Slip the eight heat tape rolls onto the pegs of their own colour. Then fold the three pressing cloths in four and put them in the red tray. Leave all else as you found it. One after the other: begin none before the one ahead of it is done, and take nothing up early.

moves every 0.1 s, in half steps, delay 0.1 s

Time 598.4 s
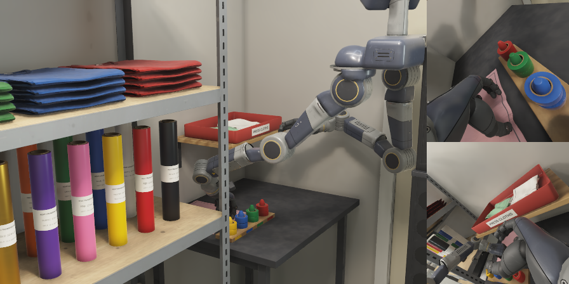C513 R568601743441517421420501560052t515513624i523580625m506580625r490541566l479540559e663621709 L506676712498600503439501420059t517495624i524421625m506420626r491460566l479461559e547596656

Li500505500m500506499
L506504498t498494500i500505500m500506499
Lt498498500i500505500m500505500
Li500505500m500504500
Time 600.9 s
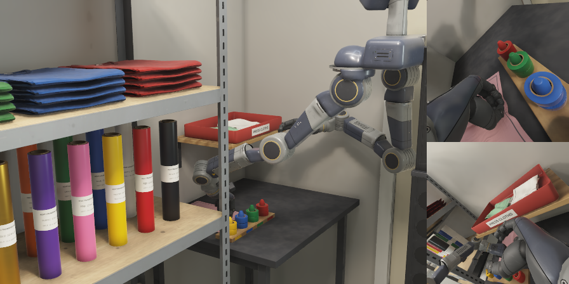C513 R568601743441517421420501560052t515513624i523580625m506580625r490541566l479540559e663621709 L506676712498600504439502420000t517457618i522450621m504465617r490460562l479461555e547596656

Lt501487495i498512496r500500497l500500498
L502500498t498509506i503495503m502488508r500500506l500500505
Lt499505505i503498502
Lt499503504i503499502
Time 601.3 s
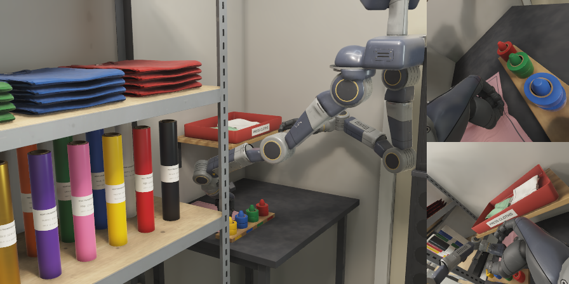C513 R568601743441517421420501560052t515513624i523580625m506580625r490541566l479540559e663621709 L506676712498600504439502420000t517460622i522449624m505462621r491460563l479461557e547596656

Lt498500502i501502501
Lt497499501i501503500
Lt497498501i500504499
Lt497497501
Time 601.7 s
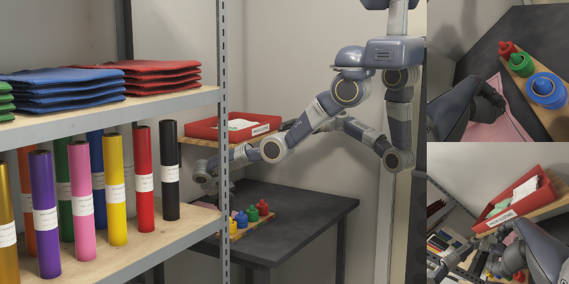C513 R568601743441517421420501560052t515513624i523580625m506580625r490541566l479540559e663621709 L506676713498600504440502420000t518459624i524450626m506457624r490460566l479461560e547596656

Lt497495500
Lt497494499
Lt499487495i497509497m500503498r500500499l500500499
Lt501474488i495515494m499509494r500500497l500500497
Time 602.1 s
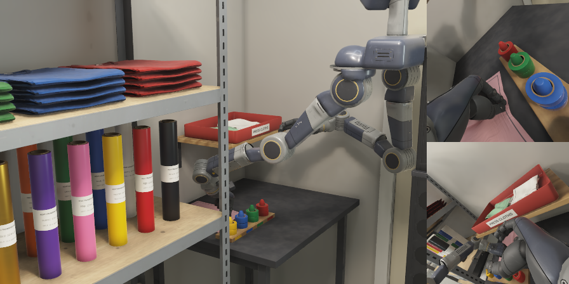C513 R568601743441517421420501560052t515513624i523580625m506580625r490541566l479540559e663621709 L506675712498600504440502420000t517458625i525449626m506456625r490460566l479461559e547596656

Lt503465480i493520491m498513491
L506504498i491518491r500500497l501500497
Lt503471483r500500497
L502502496t504474484l501499498
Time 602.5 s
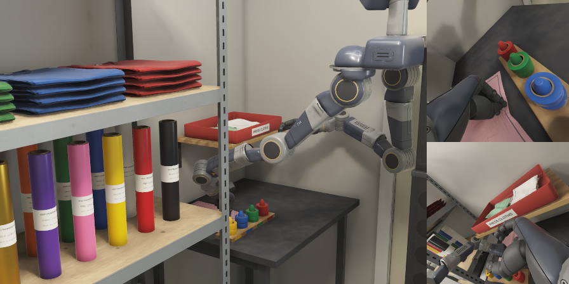C513 R568601743441517421420501560052t515513624i523580625m506580625r490541566l479540559e663621709 L506676712499600504439502420000t515449622i525454624m505462620r491460563l479461556e547596656

Lr500500497l500500498
Li493514493l500500498
Lt504475485r499500497l500500498
L504500498l500499498
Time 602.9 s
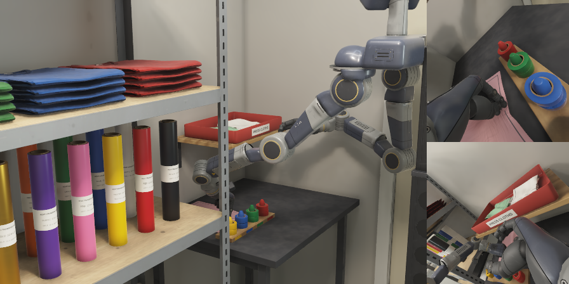C513 R568601743441517421420501560052t515513624i523580625m506580625r490541566l479540559e663621709 L506676712499600504439502420000t515448621i525454624m505462620r491460559l479460553e547596655

Lr500499498
Ll500499499
Lr500499499
Lr499499499l500499499
Lr499499499
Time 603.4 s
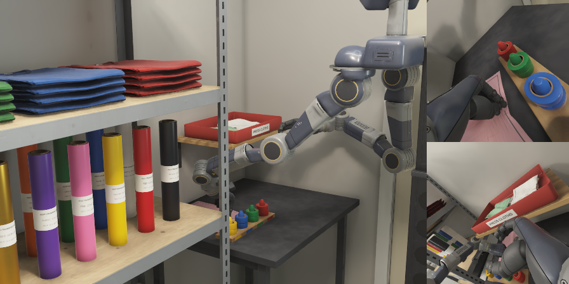C513 R568601743441517421420501560052t515513624i523580625m506580625r490541566l479540559e663621709 L506676712498600504439502420000t515448621i524454624m505462620r490458556l478458551e548596655

Lr500498499
hold
L504498498
L504492496
L502486494
L500478492
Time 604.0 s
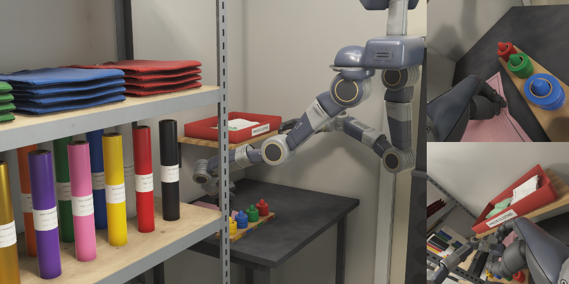C513 R568601743441517421420501560052t515513624i523580625m506580625r490541566l479540559e663621709 L506675712498600504439502420000t515448621i524454624m505462620r490457556l478458551e549598654

L501472490
L503472490
L505478492
L504482494
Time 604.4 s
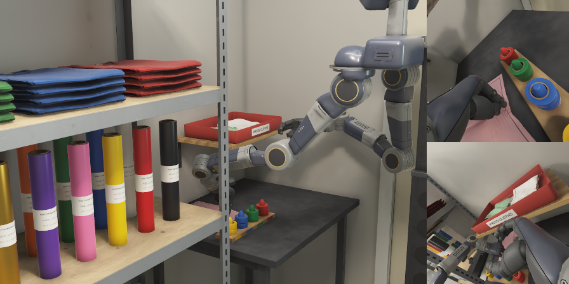C513 R568601743441517421420501560052t515513624i523580625m506580625r490541566l479540559e663621709 L506669710498600504439502420000t515448621i524454624m505462620r490457556l478458551e551601652

L504488496t500509503i499496501m501488505r500501503l501501503
Lr500502506l501502505
Lr500502507l501502506
Lt502487494i497509496m500499501r500501503l500501503
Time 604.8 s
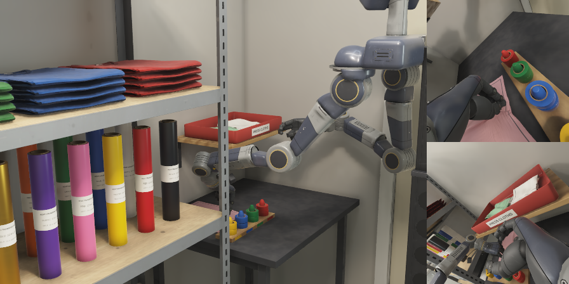C513 R568601743441517421420501560052t515513624i523580625m506580625r490541566l479540559e663621709 L506668710498600504439502420000t515449622i524450625m505460620r490459562l479460556e552602651

Lt503483492i496512495m500501500r500499499l500499499
Lt503484492r500500497l500500498
Lt502490495i497508496m500498501r500500497l500499498
Lt501495497i498506497m500496502r499500499
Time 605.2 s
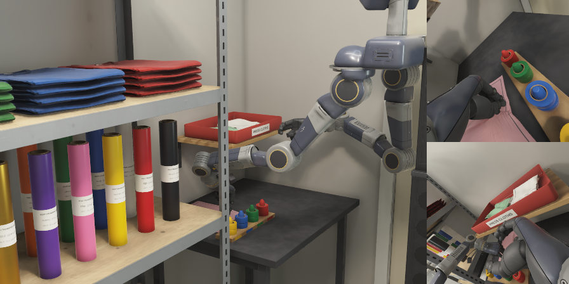C513 R568601743441517421420501560052t515513624i523580625m506580625r490541566l479540559e663621709 L506668710499600504439502420000t515447621i524451625m505460619r490459560l479460554e552602651

Lt502492496i497507497m500497502
Lt503483491i496512495m500502500r500499499
Lt504481489i496513494m500503499r500499498l500500499
Lt503486492i496511495m500501500l500500498
Lt502490495i496507497m500499501
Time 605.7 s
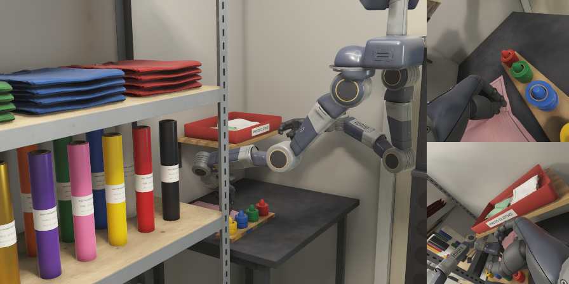C513 R568601743441517421420501560052t515513624i523580625m506580625r490541566l479540559e663621709 L506668710498600504439502420000t515445620i525454624m505460620r490458558l478459553e552602651

Lt502487493i496507496m500501499l501500500
Lt503486492i497510495m500501499
Lt503485492i496510495m500502499
Lt504481489i495511495m500504498r500499499l500499499
hold
Lt503486492i496510495m500502499
Lt502489494i496507497m500501500
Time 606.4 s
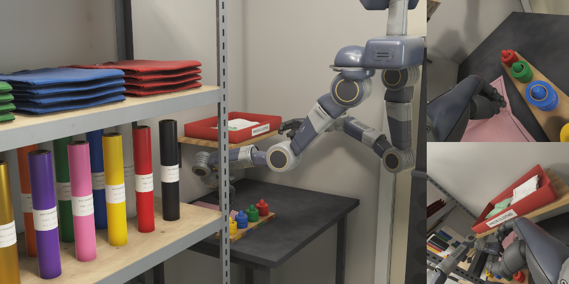C513 R568601743441517421420501560052t515513624i523580625m506580625r490541566l479540559e663621709 L506668710499600504439502420000t515444620i524452625m505459620r490457557l478458552e552602651

hold
Lt503487493i496509496m500502499
Lt502490495i496508496m500501500
Lr500501501l501501501
Lt503488494i498509496
Lt504487492i498510495m500501499
Lt503488494i497509496m500501500
Lt503488493
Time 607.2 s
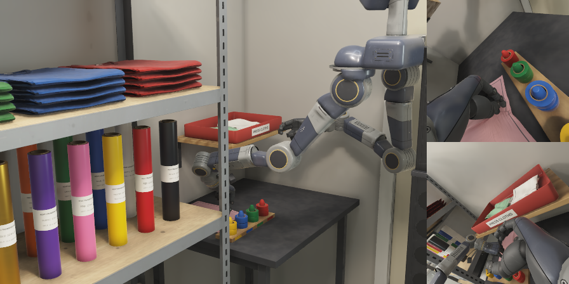C513 R568601743441517421420501560052t515513624i523580625m506580625r490541566l479540559e663621709 L506668710499600504439502420000t515444619i524454624m505459620r490458558l479459553e552602651

Lt503485491i496509495m500503498r500499499l500499499
Lt504487492i497510495m500502499
Lt504486492i497510495
Lt503485491m500503498
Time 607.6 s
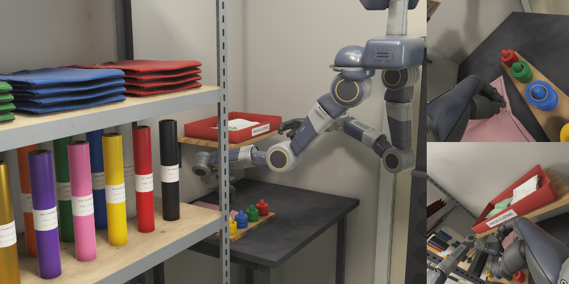C513 R568601743441517421420501560052t515513624i523580625m506580625r490541566l479540559e663621709 L506668710498600504439502420000t515443619i523454624m505459619r490457557l478459552e552602651

Lt502487493i496509496m500502499
Lt502489493i495506497m500502499
Lt504483490i495510495m500505498
Lt506483489i497513493r500500499
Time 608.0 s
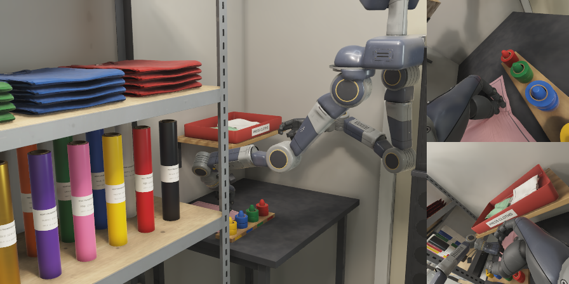C513 R568601743441517421420501560052t515513624i523580625m506580625r490541566l479540559e663621709 L506668710499600504439502420000t513442618i522454624m505460619r490457557l478458552e552602651

L502500502t504491494i498506496m500500499r500501501l500500501
L502502504500498500500t501513503i499492501m500485504r500502503l500500503
L502506506500496500500t501528506i501481503m501478505r500502508l500501504
L502508508500494500500t500535507i502479503m501474506l501502506
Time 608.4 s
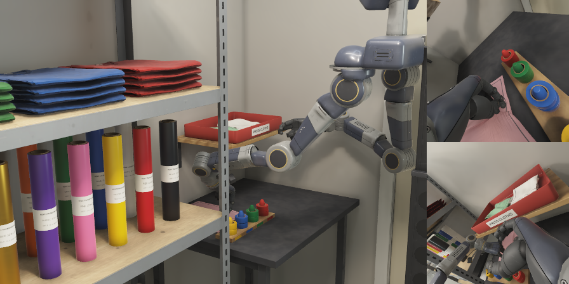C513 R568601743441517421420501560052t515513624i523580625m506580625r490541566l479540559e663621709 L506669710499600504440502420000t515442617i523453622m505457619r490459559l478459554e552602652

L500508508t500532508i502482503m501478507l501502503
L500508508498496500500t499534510i502482504r500500502l500501503
L502510506498496500500t499533510i502481505
L502514504i502480505m501480509
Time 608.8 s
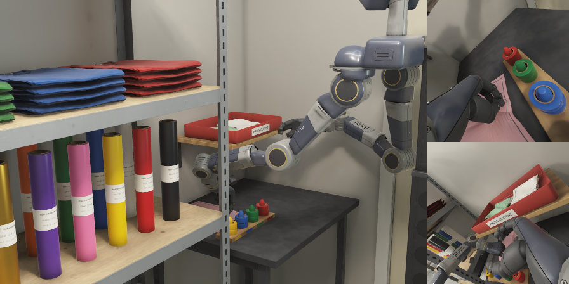C513 R568601743441517421420501560052t515513624i523580625m506580625r490541566l479540559e663621709 L506671712499600503443502418000t516443614i523450621m505455615r490460566l479461559e551600653

L502514502
L502514500
L500512500
L500510500
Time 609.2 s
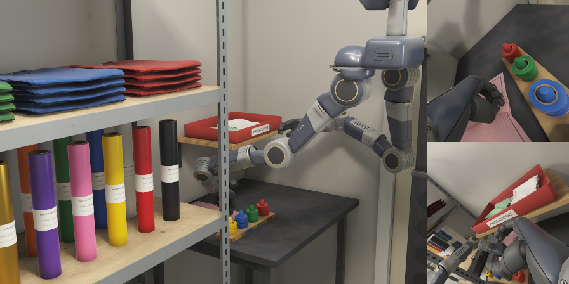C513 R568601743441517421420501560052t515513624i523580625m506580625r490541566l479540559e663621709 L506674713499600503443501418000t516443614i523450620m505455615r490460566l478461559e550599654

L502508498
L502504498
L502502498
hold
